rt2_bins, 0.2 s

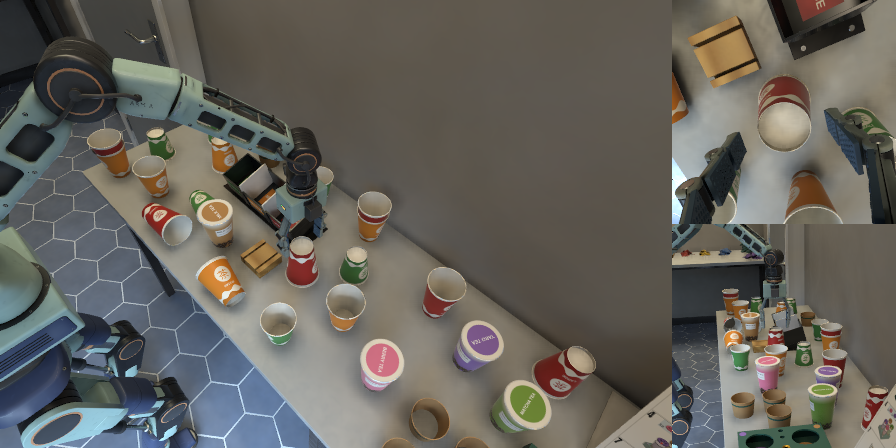R 557 -243 154, 0 0 -100, 99 -12 0, 88. Base. Camera 175 -659 915, 49 40 -78, 69 -72 6

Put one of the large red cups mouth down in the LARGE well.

0 127 128 117 128 128 128 92 128 128 128
